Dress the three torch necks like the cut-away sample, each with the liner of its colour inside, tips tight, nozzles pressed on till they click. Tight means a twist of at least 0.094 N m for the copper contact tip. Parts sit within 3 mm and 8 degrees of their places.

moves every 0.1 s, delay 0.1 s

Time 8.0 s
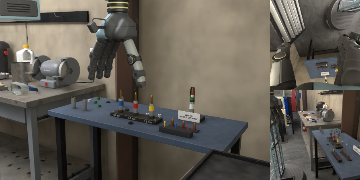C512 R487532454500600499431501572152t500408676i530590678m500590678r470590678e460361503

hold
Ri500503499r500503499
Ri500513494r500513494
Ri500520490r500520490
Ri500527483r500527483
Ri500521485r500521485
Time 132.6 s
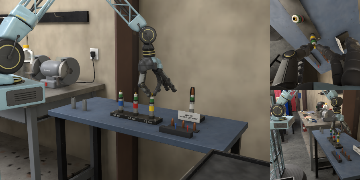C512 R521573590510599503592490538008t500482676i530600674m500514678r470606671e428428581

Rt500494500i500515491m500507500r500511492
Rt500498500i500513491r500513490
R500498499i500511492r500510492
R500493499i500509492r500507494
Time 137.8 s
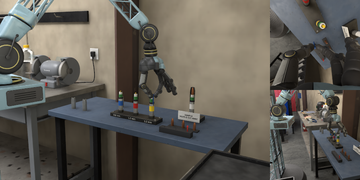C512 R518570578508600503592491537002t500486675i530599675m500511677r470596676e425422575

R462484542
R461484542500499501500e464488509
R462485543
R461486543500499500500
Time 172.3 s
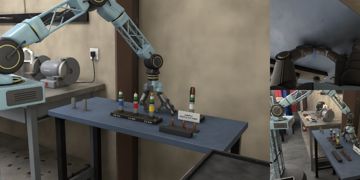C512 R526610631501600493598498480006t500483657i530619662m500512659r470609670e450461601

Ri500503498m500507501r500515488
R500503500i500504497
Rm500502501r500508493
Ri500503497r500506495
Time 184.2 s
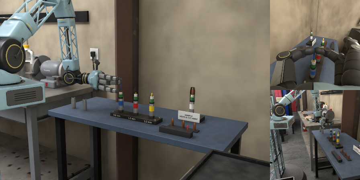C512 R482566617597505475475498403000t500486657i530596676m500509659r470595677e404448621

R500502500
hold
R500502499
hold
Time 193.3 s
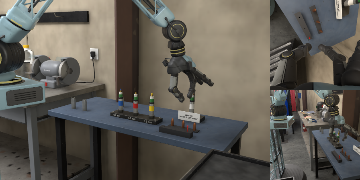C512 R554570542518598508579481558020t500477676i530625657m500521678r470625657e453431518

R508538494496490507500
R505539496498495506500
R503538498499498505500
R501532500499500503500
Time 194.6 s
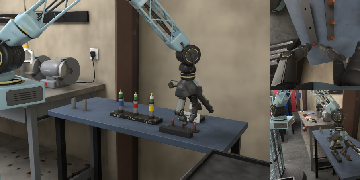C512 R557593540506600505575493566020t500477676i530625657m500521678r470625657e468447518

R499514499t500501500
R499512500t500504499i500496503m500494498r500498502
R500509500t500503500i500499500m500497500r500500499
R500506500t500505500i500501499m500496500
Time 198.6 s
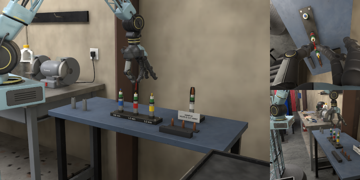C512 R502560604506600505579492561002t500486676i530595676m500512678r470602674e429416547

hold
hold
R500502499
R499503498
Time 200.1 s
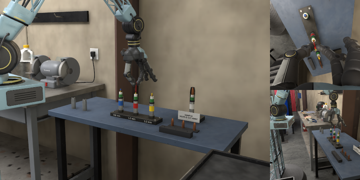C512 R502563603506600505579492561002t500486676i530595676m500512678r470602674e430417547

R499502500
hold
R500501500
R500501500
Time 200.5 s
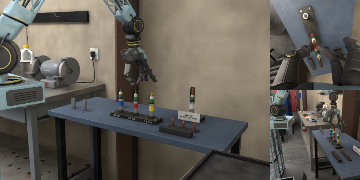C512 R501563603506600505579492561002t500486676i530595676m500512678r470602674e430417547

R500502500
R500502500
R500502500
R500502500
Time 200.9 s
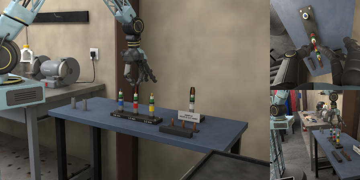C512 R502564603506600505579492561002t500486676i530595676m500512678r470602674e431417548

R500502500
R500502500
hold
hold
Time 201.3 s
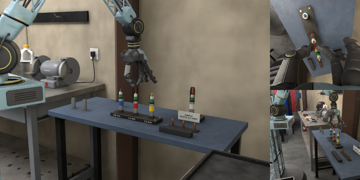C512 R501565603506600505579492561002t500486676i530595676m500512678r470602674e431417548

hold
R500501500
R500503500
R500504500
R500505499
R500505499
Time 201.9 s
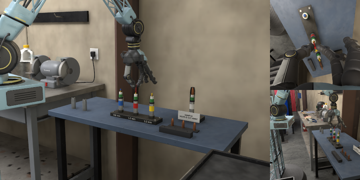C512 R501566604506600505579492561002t500486676i530595676m500512678r470602674e432418548

R500505500
R500505500
R500505500
R500505499
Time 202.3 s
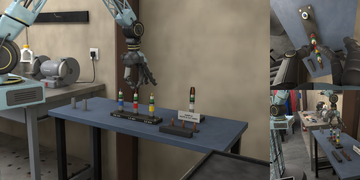C512 R501568603506600505579492561002t500486676i530595676m500512678r470602674e433419549

R500505500
R499506500
R499506500
R500506500
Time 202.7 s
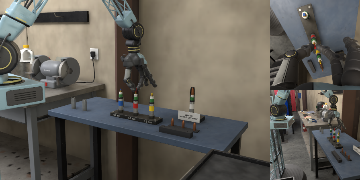C512 R501570603506600505579492561002t500486676i530595676m500512678r470602674e434419549

R500505500
R500505500t500503499m500494498r500503498
R500505500t500501500m500499500r500501500
R500504499t500499500m500501500
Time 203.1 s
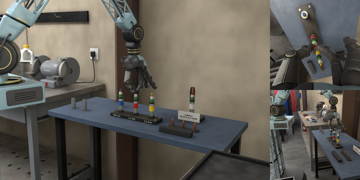C512 R501573603506600505579492561003t500486676i530595676m500512678r470601675e436420550

Rr500501499
R500500500t500499499m500501499
Rt500499500i500502499m500501500
Rt500494500i500507497m500505500r500506497
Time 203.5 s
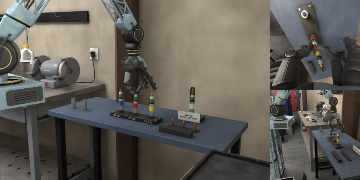C512 R501573603506600505579492561006t500484676i530595676m500514678r470602674e436421550

Rt500491500i500518490m500507500r500514491
Rt500494500i500520488r500517488
Ri500518488m500503500r500514490
R500497500t500498500i500512491m500502500r500509492
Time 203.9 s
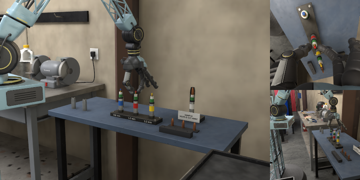C512 R501573603506600505579492561019t500478676i530614666m500520678r470616664e436421550

R500490499t500497500i500508494m500503500r500506495
R503484497500498500500r500504496
R510481493499495500500r500502498
R518484487499492500500i500501499
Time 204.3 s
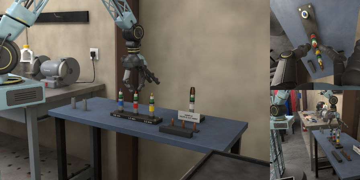C512 R502569602506600505578492563024t500475676i530624658m500523678r470623658e434419548

R527489480499488500500i500501499
R532494476500485500500
R535498474500482501500
R535501474500480501500
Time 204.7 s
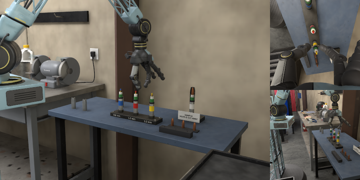C512 R513565595505600505565493575025t500475676i530625657m500523678r470624657e439421541

R534502475500480500500
R532504476500480500500e523515477
R531506478500480500500e523517477
R530510477500480500500e523519479
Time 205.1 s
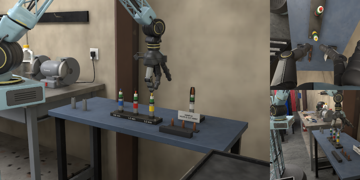C512 R526566585502600506541494591025t500475676i530625657m500523678r470624657e449427532

R529514478500480499500e523520481
R527518480500481499500e524521482
R525522481500482499500e525523483
R521527484500483500500
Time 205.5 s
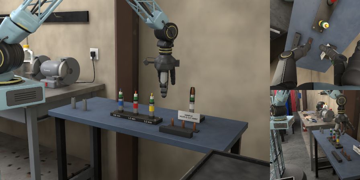C512 R539573575501600506511494599025t500475676i530625657m500523678r470624657e458436524

R516530488500485500500
R512532491500487499500
R508534495501489499500
R504532497500492499500
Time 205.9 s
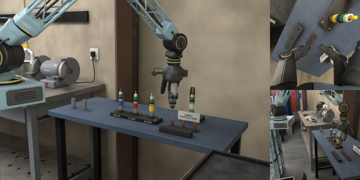C512 R544584571499600506494494600025t500475676i530625657m500523678r470624657e467446520

R501526499500496499500
R500516500
R499507500
hold
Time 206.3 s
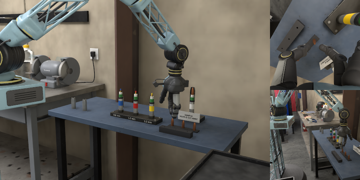C512 R545594571500600507488493599025t500475676i530625657m500523678r470624657e470450521

hold
hold
hold
R500508501
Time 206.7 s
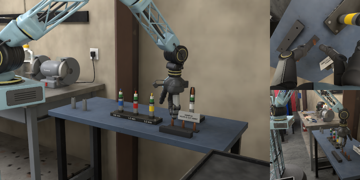C512 R545594571500600507488493599025t500475676i530625657m500523678r470624657e470450521

R500516501t500502500m500498500
R500520501t500501500
R500517501501500500500t500504499i500497503m500494498r500497503
R500511500t500503500i500500499m500498500r500501500
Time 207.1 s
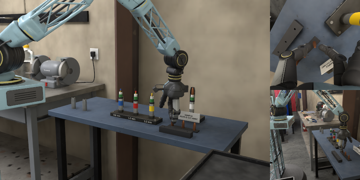C512 R545601571499600507488493599019t500477676i530624658m500519677r470623658e473454521

R500507500t500505500m500496500
R500503500i500501499m500497501
Rt500504500m500496500
Rt500504500m500496500
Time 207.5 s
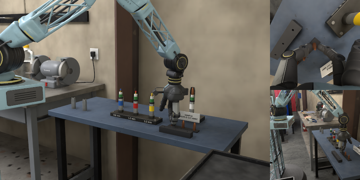C512 R545602571499600507488493599012t500481676i530622660m500517678r470623658e474455521

Rt500504500m500496500
R500500500t500501500m500499500
Rt500503499i500501499m500495498r500500499
Rt500505498i500497502m500491496r500496503
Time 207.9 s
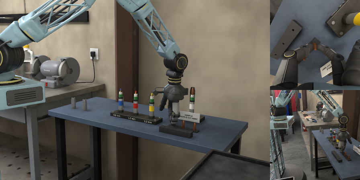C512 R545602571500600507488493599009t500482676i530622660m500515678r470621660e474455521

R500497500t500507497i500493506m500489495r500493506
R500491500i500492506m500490496r500493505
R500483500t500508497i500494504m500489496r500495504
R500479500i500495503r500495503
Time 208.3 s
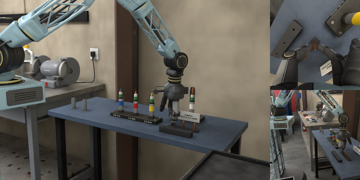C512 R545599571500600507488493599008t500483676i530612667m500514677r470612667e472453521

R499473501500499500500i500493505r500494504
R497465502i500492505r500495503
R495460504500498501500i500494503r500494503
R493459505i500499500r500495503
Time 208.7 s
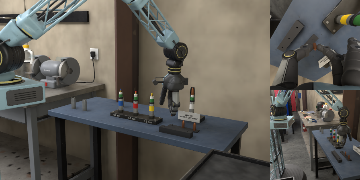C512 R544586572500600507487493599008t500483676i530603673m500514677r470605671e467446520

R491463507500498501500i500497501r500495503
R488466509500498500500i500495503r500495503e483481499
R484469512500497500500i500494503r500497501e483482500
R482473514e483483503
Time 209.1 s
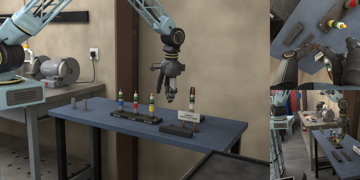C512 R539572576500600507484493598008t500483676i530599675m500514677r470599675e459437520

R478478516500498501500r500499500e483484505
R476481518500497501500i500498501r500497501e484484507
R472485521500497501500i500497501r500496502e484484508
R468488525500497500500e484485510
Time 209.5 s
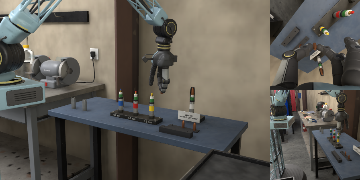C512 R530564583499600507480493598008t500483676i530596676m500514677r470597675e453431522

R463491528500497500500e483486511
R459494530500497500500
R458496531500497501500
R459498530500497501500
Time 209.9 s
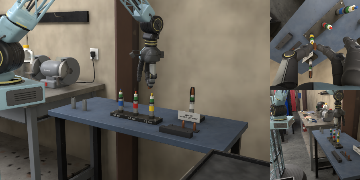C512 R512561596499600507476493597008t500483676i530594677m500514677r470595676e445425528

R465500525
R473503519500498500500
R483506513
R491510507
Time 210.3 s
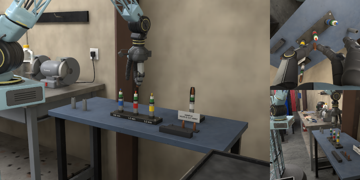C512 R502563603499600507474493596008t500483676i530594677m500514677r470595676e441422532

R497509503
hold
hold
hold
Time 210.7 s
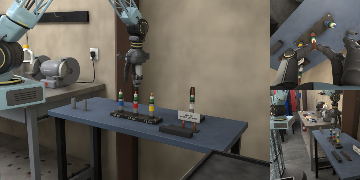C512 R501565603499600507473493596008t500483676i530594677m500514677r470595676e442423533

hold
hold
R500502499
R500504498
R500506498
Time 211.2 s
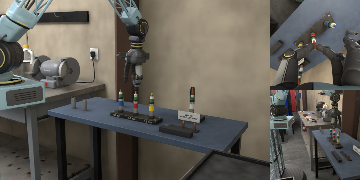C512 R502566603498600507474493596008t500483676i530594677m500514677r470595676e443423533

R500505499
R500505500
R500505501
R500505500
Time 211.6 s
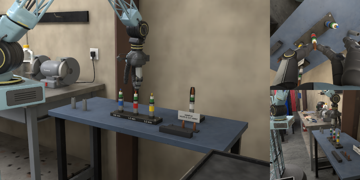C512 R502568603498600507473493596008t500483676i530594677m500514677r470595676e444424533

R500505500
R500505500
R500505500499500500500
hold
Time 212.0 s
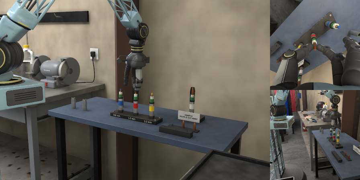C512 R502570603498600507474493596008t500483675i530594677m500514678r470595676e445425534

R500501500
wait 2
R500500500t500509496i500502499m500486494r500502499
Rt500510496i500503499m500485494
Rt500503499i500501500m500495498r500501500
Rt500499500i500498501m500501500r500499501
Rr500498501
R500500500t500499500m500501500
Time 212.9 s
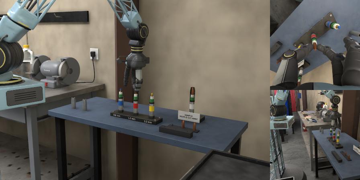C512 R502570603498600506474494596013t500481676i530594677m500517678r470595677e445425534

Rt500499500
Rt500497500m500503500
Rt500495500m500504500
Rt500496500i500502499r500502499
Ri500516491r500516491
Ri500517491r500521487
R500501500i500516490r500520487
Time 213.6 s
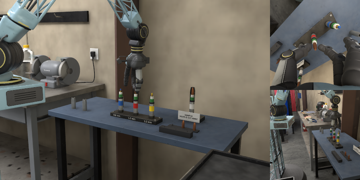C512 R502570603498600506474494596019t500478676i530603672m500520678r470604672e445425534

R500502500i500515489r500515489
Ri500513490r500510493
R499502500r500506495
R497504500496500499500i500505496m500501500
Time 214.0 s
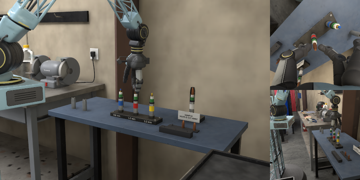C512 R502571603498600506474494596020t500477676i530622659m500520678r470624658e446425535

R495506498493500498500r500501499
R493504492
R493501484r500503497
R501499488
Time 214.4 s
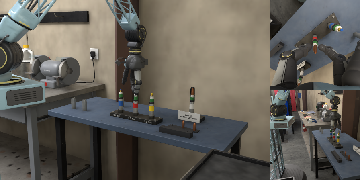C512 R499572600500600500473500596021t500477676i530625657m500522678r470623659e443424538

R512499500
R521501504499500500500m500498500
R525500500
R513500512m500492498
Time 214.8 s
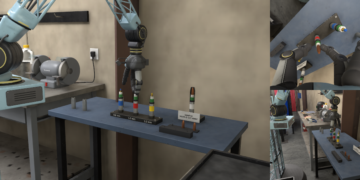C512 R504572600500600500473500596027t500477676i530625657m500528680r470622659e446426538

R497500527m500491498e507507513
R485500525m500497499
R482500506
R479499497m500501500
